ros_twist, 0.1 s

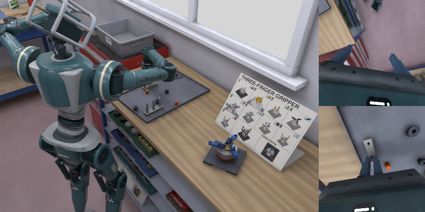R 538 -189 54, 0 0 -100, -52 -85 1, 10. L 331 249 287, 0 0 -100, -42 91 0, 110. Base. Camera -896 -809 1023, 75 29 -60, 36 -93 -1

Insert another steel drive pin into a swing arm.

right_twist: {linear: {x: -0.003, y: -0.001, z: 0.045}, angular: {x: 0.00, y: 0.00, z: 0.00}}
right_gripper: {position: 0.000}
left_twist: {linear: {x: 0.000, y: 0.000, z: 0.000}, angular: {x: 0.00, y: 0.00, z: 0.00}}
left_gripper: {position: 0.110}
cmd_vel: {linear: {x: 0.000, y: 0.000}, angular: {z: 0.00}}
